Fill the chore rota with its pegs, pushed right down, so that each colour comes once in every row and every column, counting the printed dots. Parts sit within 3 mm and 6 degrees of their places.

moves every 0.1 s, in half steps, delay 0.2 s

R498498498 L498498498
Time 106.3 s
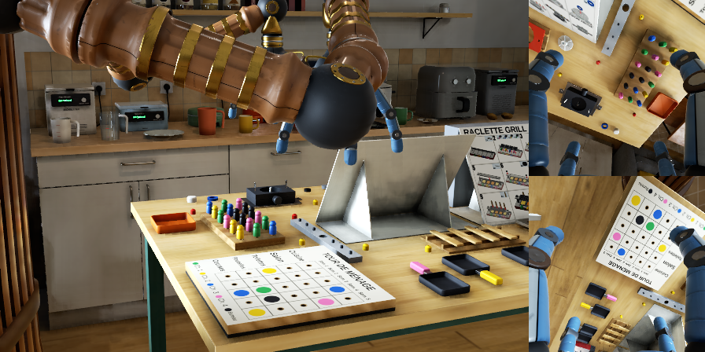C513 R536554547500600500494500600195t500390679i609500679m500609679r391500679e521525452 L505558691500600500506500400195t500610679i610500679m500390679r390500679e409528681

hold
R496492498
R496486498e500488504 Le502494498
R498480498e500480502 L496498496e500490496
R498478496e500474502 Le500488494
R496474496e500472502 Le500488494
R496468498e500468504 Le500484492
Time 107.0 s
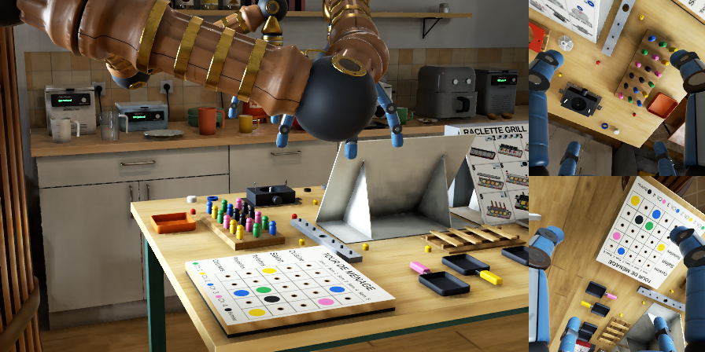C513 R536551547500600500494500600195t500390679i609500679m500609679r391500679e521522452 L505558691500600500506500400195t500610679i610500679m500390679r390500679e409527681

R498464498e500464504 Le500484492
R498460498e500460504 Le500482492
R498458498e500460504 L498500498e498480492
R496456498e500458504 Le498478490
R496456496e500456504 Le498478490
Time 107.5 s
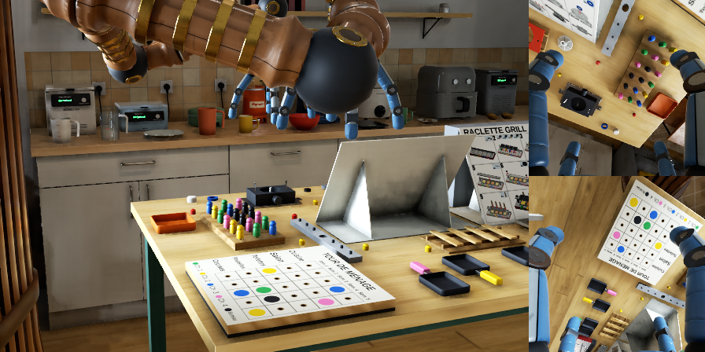C513 R536542547500600500494500600195t500390679i609500679m500609679r391500679e521513452 L505558691500600500506500400195t500610679i610500679m500390679r390500679e407523679

R498456496e500456504 Le498476490
R498458498e500456504 Le500476490
R498458498e502456504 Le500476490
R496460498e502460504 Le500478492
R496462496e500464504 Le500480492
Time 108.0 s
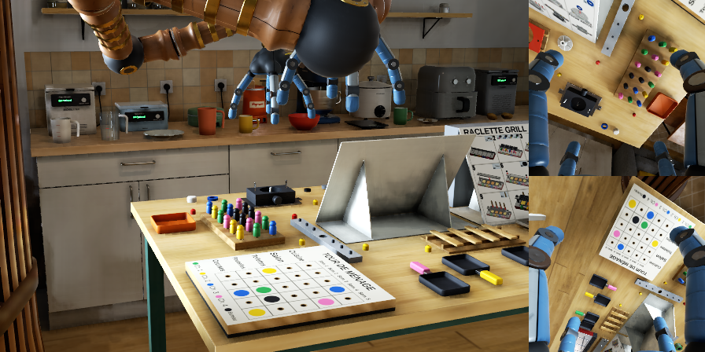C513 R536530547500600500494500600195t500390679i609500679m500609679r391500679e521502452 L505558691500600500506500400195t500610679i610500679m500390679r390500679e406517676

R498466496e500468504 L498494498e502482492
R498472498e500470504 L496494498e502482494
R496476498e502476504 Le502486496
R496480498e502480504 Le504490496
R498486498e500488504 L498496496
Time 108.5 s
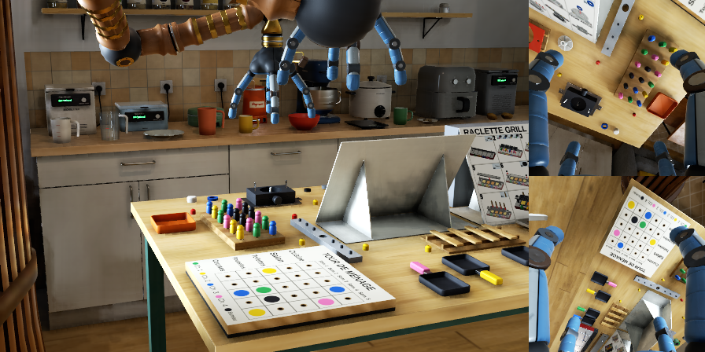C513 R536521547500600500494500600195t500390679i609500679m500609679r391500679e521493452 L505558691500600500506500400195t500610679i610500679m500390679r390500679e405511674

Re500492504
hold
L498496498
R496496496
hold
hold
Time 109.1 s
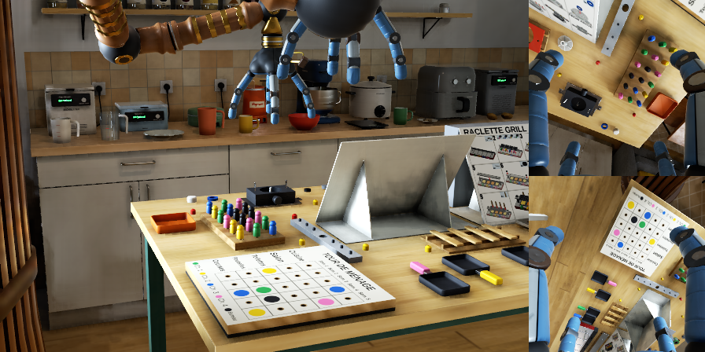C513 R536519547500600500494500600195t500390679i609500679m500609679r391500679e521490452 L505558691500600500506500400195t500610679i610500679m500390679r390500679e404510673

L494496500
L490496502 B500500498
L486498503500498500500 B500500495
L482498507500496500500 B500500493
L476496511500496500500 B500500491
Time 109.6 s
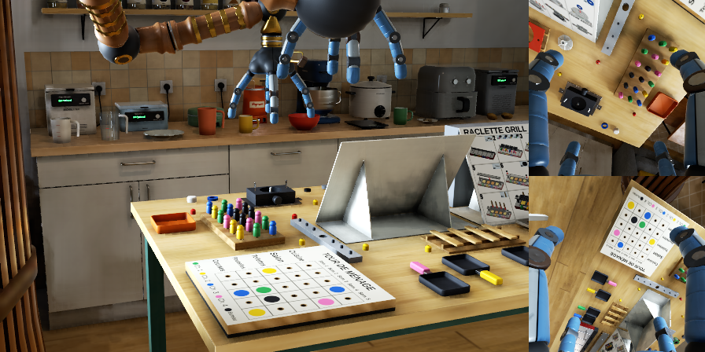C513 R536519547500600500494500600195t500390679i609500679m500609679r391500679e521490451 L505558691500600500506500400195t500610679i610500679m500390679r390500679e404510673

L469496515500496500500 B500500489
L465498519500494500500 B500500487
L461498520500494500500 B500500485
L457496522502494500500 B500500484
L453496526502492500500 B500500482
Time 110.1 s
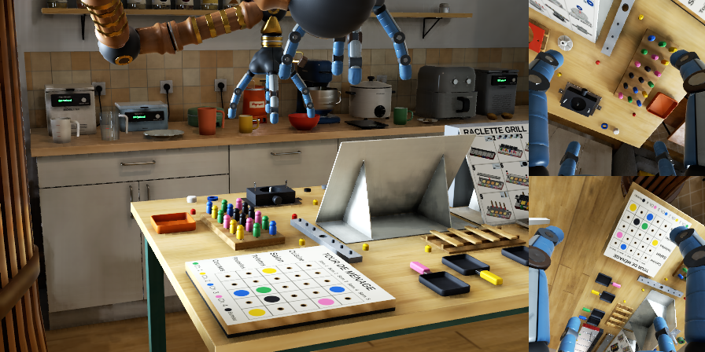C513 R537519541500600500498500600195t500390679i609500679m500609679r391500679e518490446 L505558691500600500506500400195t500610679i610500679m500390679r390500679e404510672

L449498528500492500500 B500500481
L445498530500492500500 B500500479
L443498532500492500500 B500500478
L441498531500490500500 B500500477
L441498531500490500500 B500500477
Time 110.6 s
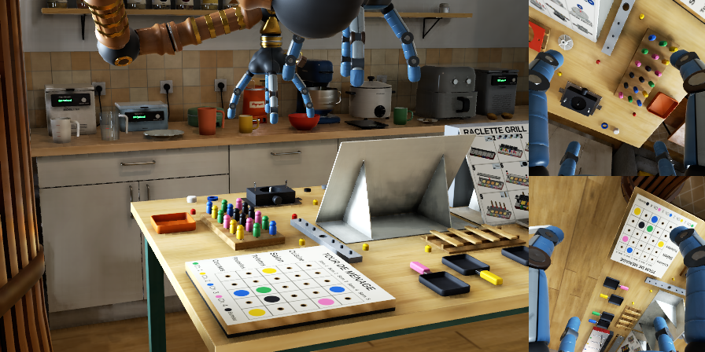C513 R538519531500600500505500600195t500390679i609500679m500609679r391500679e513490438 L505558691501600500506500400195t500610679i610500679m500390679r390500679e404511669

L438496533500490502500 B500500477
L438496533500490502500 B500500477
L438498533500490500500 B500500476
L438498533500490500500 B500500476
L440498533502492500500 B500500477
